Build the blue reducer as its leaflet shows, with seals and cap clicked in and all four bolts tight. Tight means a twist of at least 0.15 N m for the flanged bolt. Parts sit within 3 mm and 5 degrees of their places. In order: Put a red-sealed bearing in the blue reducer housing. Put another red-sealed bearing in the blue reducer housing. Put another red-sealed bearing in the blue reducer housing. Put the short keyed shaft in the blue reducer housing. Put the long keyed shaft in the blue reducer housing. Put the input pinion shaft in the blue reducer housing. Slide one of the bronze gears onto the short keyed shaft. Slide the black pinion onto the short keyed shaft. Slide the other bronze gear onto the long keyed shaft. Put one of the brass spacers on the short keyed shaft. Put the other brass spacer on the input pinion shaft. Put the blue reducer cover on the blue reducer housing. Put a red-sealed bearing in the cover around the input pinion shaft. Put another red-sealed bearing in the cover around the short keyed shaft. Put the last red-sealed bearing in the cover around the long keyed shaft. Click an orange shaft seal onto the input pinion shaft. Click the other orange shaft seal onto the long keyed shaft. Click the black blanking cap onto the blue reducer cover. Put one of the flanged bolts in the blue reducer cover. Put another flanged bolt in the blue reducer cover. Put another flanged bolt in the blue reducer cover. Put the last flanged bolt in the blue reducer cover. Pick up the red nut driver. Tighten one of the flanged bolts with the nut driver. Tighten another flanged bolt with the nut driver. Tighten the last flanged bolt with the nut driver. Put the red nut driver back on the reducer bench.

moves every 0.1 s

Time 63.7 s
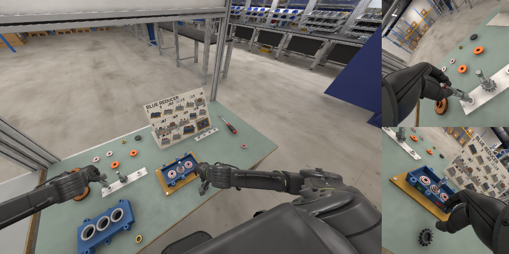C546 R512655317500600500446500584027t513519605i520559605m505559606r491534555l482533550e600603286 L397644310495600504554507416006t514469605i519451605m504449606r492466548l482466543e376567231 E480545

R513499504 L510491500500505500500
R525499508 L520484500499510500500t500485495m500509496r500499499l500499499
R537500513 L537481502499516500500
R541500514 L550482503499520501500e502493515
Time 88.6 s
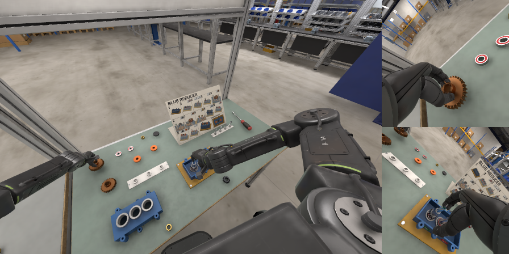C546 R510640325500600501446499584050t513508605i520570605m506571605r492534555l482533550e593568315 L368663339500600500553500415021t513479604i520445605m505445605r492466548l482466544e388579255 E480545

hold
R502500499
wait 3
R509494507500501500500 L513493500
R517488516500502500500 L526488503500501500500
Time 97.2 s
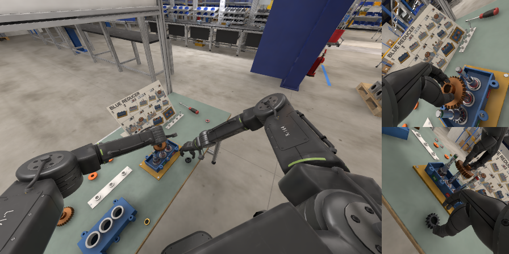C546 R497664351500600500405500532050t513508605i520570605m506571605r492534555l482533550e566565327 L457644358500600500548501412021t512479604i519445605m504445605r492464547l481464543e419578283 E480545

L500504497
L500504498
L500505498
L500511498
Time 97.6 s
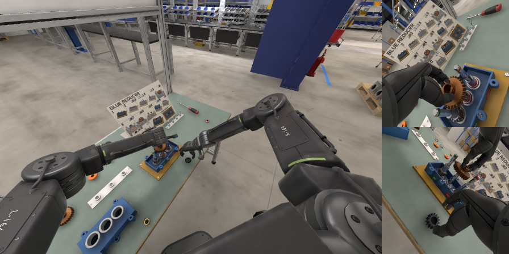C546 R497664351500600500405500532050t513508605i520570605m506571605r492534555l482533550e566565327 L458647357499600500550500413021t512479604i519445605m504445605r492464547l481464543e420579283 E480545

L500517498
L500516498
L500511498
L500506498
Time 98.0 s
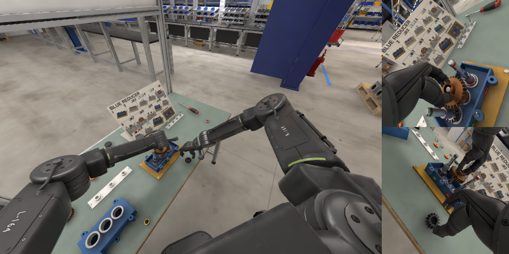C546 R497664351500600500405500532050t513508605i520570605m506571605r492534555l482533550e566565327 L458652357499600500550500413021t512479604i519445605m504445605r492464547l481464543e422582282 E480545

L499504498
L499502499
L500500499501500500500
hold
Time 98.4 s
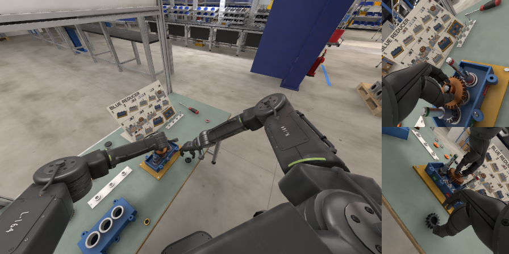C546 R497664351500600500405500532050t513508605i520570605m506571605r492534555l482533550e566565327 L458654357499600500550500413021t512479604i519445605m504445605r492464547l481464543e422583282 E480545

hold
hold
L499505498e504501502
L499511498e506505501
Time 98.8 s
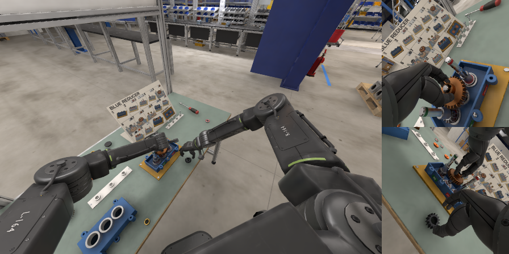C546 R497664351500600500405500532050t513508605i520570605m506571605r492534555l482533550e566565327 L458654358499600501550501413021t512479604i519445605m504445605r492464547l481464543e423583282 E480545

L499513498e507506501
L499510498e506507500
L500507498e505505500
L500505498t503471489i498517493e504503500
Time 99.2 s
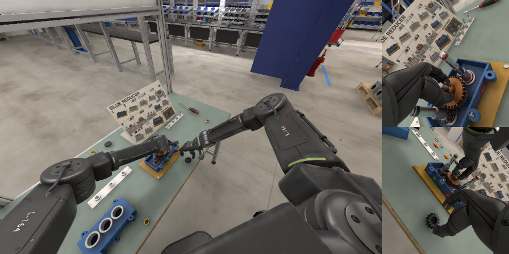C546 R497664351500600500405500532050t513508605i520570605m506571605r492534555l482533550e566565327 L458659357499600500550501413021t512479604i519445605m504445605r492464547l481464543e424585282 E480545

hold
hold
L499498499
hold
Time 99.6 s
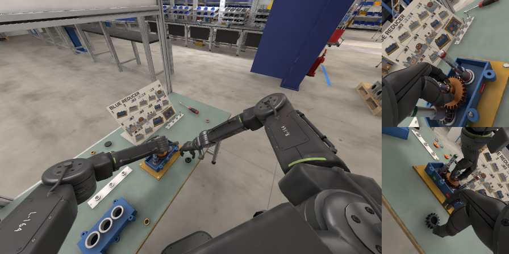C546 R497664351500600500405500532050t513508605i520570605m506571605r492534555l482533550e566565327 L458660357499600501550501413021t512479604i519445604m504445605r492464547l481464543e425585282 E480545

hold
hold
R499499498
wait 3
L499501498
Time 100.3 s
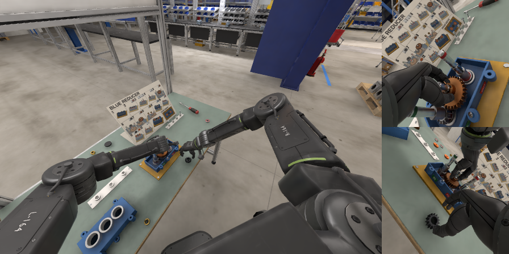C546 R496663351500600500405500532050t513508605i520570605m506571605r492534555l482533550e566565327 L458660358499600501550501413021t512479604i519445604m504445605r492464547l481464543e425586282 E480545

L499505498
L499506499
L500505499
hold
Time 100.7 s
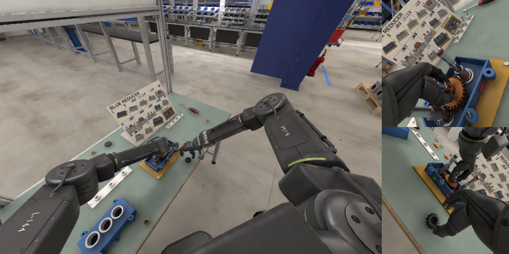C546 R496663351500600500405500532050t513508605i520570605m506571605r492534555l482533550e566565327 L458662358499600500550501413021t512479604i519445604m504445605r492464547l481464543e426587282 E480545

hold
hold
hold
Re502503499 Lt505470488i498516494
Re507509497
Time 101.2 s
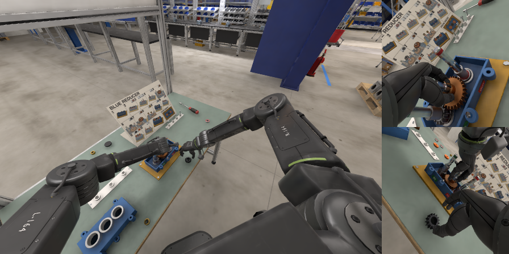C546 R496663351500600500405500532050t513508605i520570605m506571605r492534555l482533550e566565327 L458662358499600501550501413021t512479604i519445604m504445605r492464547l481464543e426587282 E480545

Re511515495
Re515521492
Re518527489
R499499497e519532486
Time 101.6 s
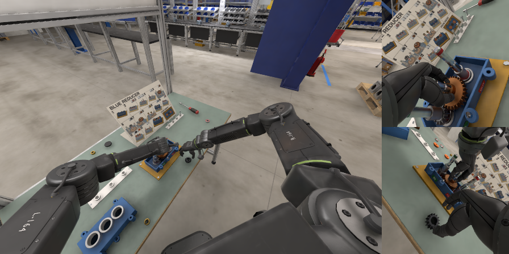C546 R496664351500600500405500532050t513508605i520570605m506571605r492534555l482533550e571571325 L458662358499600501550501413021t512479604i518445604m504445604r492464547l481464543e426587282 E480545

Re519535483
Re517537481
Re514535481
hold
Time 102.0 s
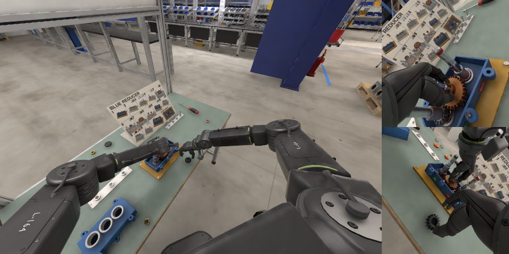C546 R496663351500600500405500531050t513508605i520570605m506571605r492534555l482533550e577582319 L458662358499600501550501413021t512479604i518445604m504445604r492464547l481464543e426587282 E480545

R501500499
hold
hold
hold
R500508498 L499500498t502477493i499512496m500510496
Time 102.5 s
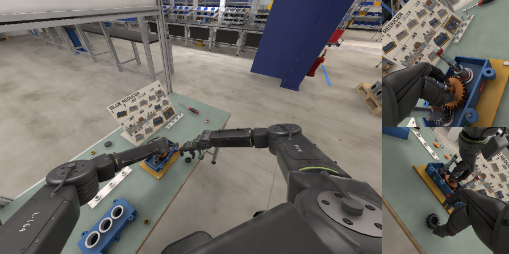C546 R496664351500600500405500532050t513508605i520570605m506571605r492534555l482533550e579585317 L458662358499600501550501413021t512479604i518445604m504445604r492464547l481464543e426587282 E480545

R499516498 L499499498500501500500t501492498i500504499m500504499
R499524498 Lt500501500i500499500m500499500
R499525499 L499497499500500500500t500501500m500499500
R499522499 L500487499500499500500t500502500i499499500m500498500
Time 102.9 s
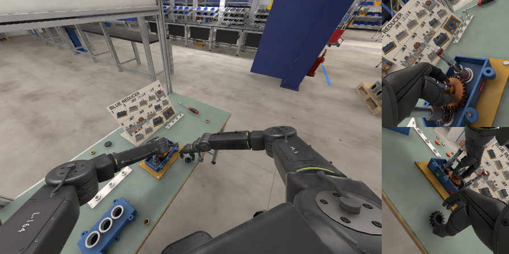C546 R496669351500600500405500532050t513508605i520570605m506571605r492534555l482533550e576588317 L457662358499600500549501413025t513481604i519443605m504444605r492464547l481464543e425587282 E480545

R500517499t500501499i500497500m500497500 L500473498t500501500m500499500
R500510498t500507499i500492500m500492500 L499455497500501500500t500503500i500496500m500496500e483476503
R500505498t500511500i500488500m500488500 L496443495500503500500t500507500i501491500m500491500r500500503l500501503e476470502
Rt500502500i500499500m500499500 L486443488500506500500t500506500m501492500r500501503l501502504e464466495
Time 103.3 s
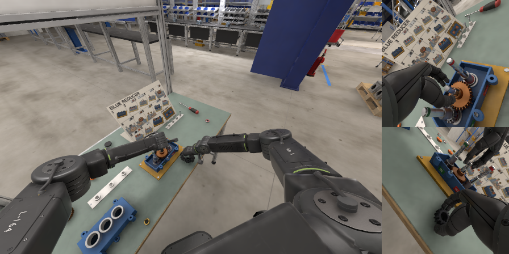C546 R496675351500600500405500532037t513514604i520563605m506563605r492534555l482533550e574591316 L457651357499600501549501413034t512485604i519439605m504439605r492464548l481465543e421581283 E480545

Rt500505500i500500499m500500499r500500499l500500499 L474449479500509500500r500502506l501503504
R499499498500500500500t500509498i499498499m500499499r500500497l500500498 L461464470499511500500t500501500l500501503
Rt500513498i499494499m500494499l501500498 L451479462499512500500m500499500r500500503l500500503
Ri499493499r500500498l501501498 L446493458499512499500r500500502e443486456
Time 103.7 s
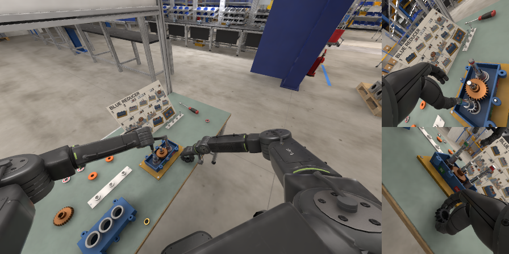C546 R496675351500600500405500532033t513517604i520563605m505563605r492534553l482533548e574591316 L447637350499600501539502408042t512488604i519434605m505434605r492466554l482467548e404572276 E480545

Rm500494499r500500498l501501498 L444502456499512499500
Rt501510498i500493499r500500498l500500498 L444506455499512499500r500500501l500500501
Rt501511498r500500498l500500498 L445509455499513500500
R500496499r500500498l500500498 L445510455499513500500e463491444
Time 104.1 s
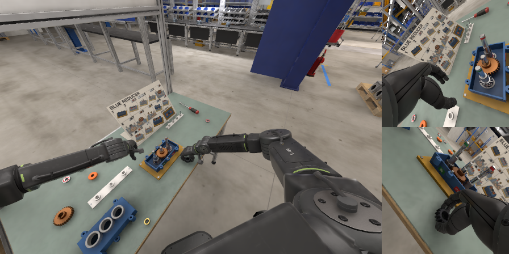C546 R496675351500600500405500532032t512517604i520562605m506561605r492534551l482534546e575591316 L429638336500600501526501403042t512488604i519434605m505434605r492466555l482467550e388569259 E480545

R500492499 L445510456499513500500
R500486499t502511498r500501498l500501498 L445509456500512500500
R501481499t501507499i499496500m500497499 L445510456500512500500
R501478499 L445510456500512500500
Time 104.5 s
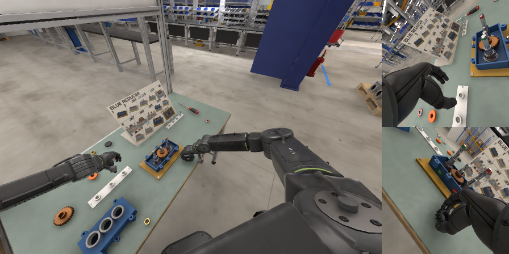C546 R497672351500600500405500532031t513518604i520561605m506561605r492535548l482535543e576589317 L411642322499600501512501401042t512488604i519434605m505434605r492466555l482467550e378567240 E480545

R500479499t501507499m500496499r499501499 L445510457499512500500
R500485499t501509499i499495499 L445509457500512500500e491486456
Rt501510498m499495499 L446509457500512500500
Rr500501499 L446509457500512500500e496488463
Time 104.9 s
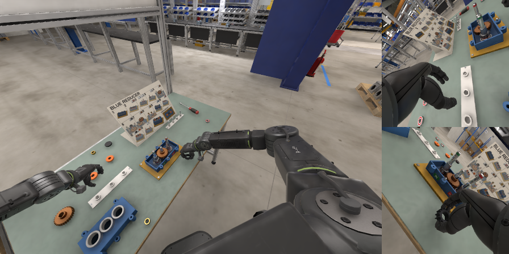C546 R496667351500600500405500532030t513518604i520561605m505561605r491536547l482535543e578587317 L393646308500600500497500400042t512488604i519434605m505434605r492466555l482467550e374563224 E480545

Rt500511498i499493499m500493499 L446510457500512500500e498494465
L445509458500512500500e500500468
L445509458500512500500
Rt500513498 L446511459500512500500
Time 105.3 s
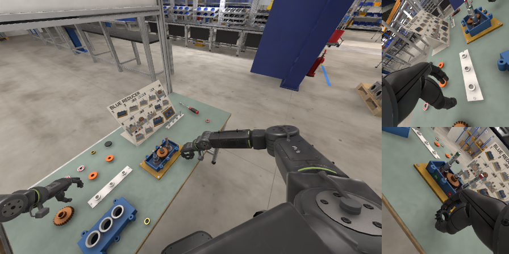C546 R496666351500600500405500532030t513518604i520560605m505560605r492536547l482535543e578587317 L375649295500600500484500401042t512488604i519434605m505434605r492466555l482467550e374561212 E480545

R501499499 L449514460501513500500
L457518466501512500500
R501499499 L466522474501510501500
L479522484501507501500
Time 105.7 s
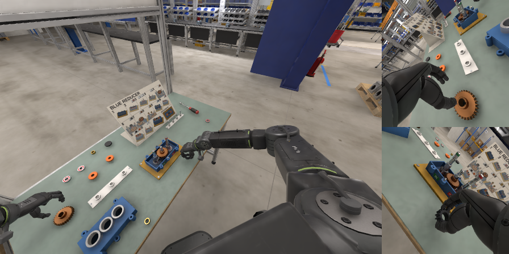C546 R497666352500600500405500532029t513518605i520560605m505560605r492536547l482535543e578587318 L360654283500600500471500404042t512488604i519434605m505434605r492466555l482467550e375565209 E480545

L490519492
L498512497
L501506498
hold
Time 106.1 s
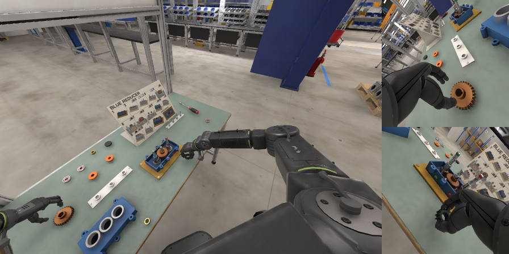C546 R497666351500600500405500532029t513518605i520560605m505560605r492536547l482535543e578587317 L357660281500600501468500405042t512488604i519434605m505434605r492466555l482467550e375568210 E480545

hold
hold
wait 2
R502500500 L503499500
hold
